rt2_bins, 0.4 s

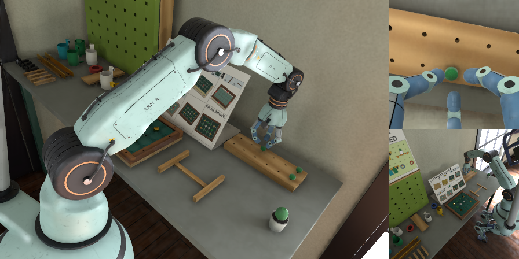R 531 -268 75, -1 0 -100, 53 85 0, 28, tips 0 -22 147, 19 11 147, -18 11 146. Base. Camera -320 -393 678, 73 35 -59, 50 -86 12

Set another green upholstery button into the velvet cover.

0 129 126 107 128 128 128 205 128 128 128 128 128 128 128 128 128 128 128 128
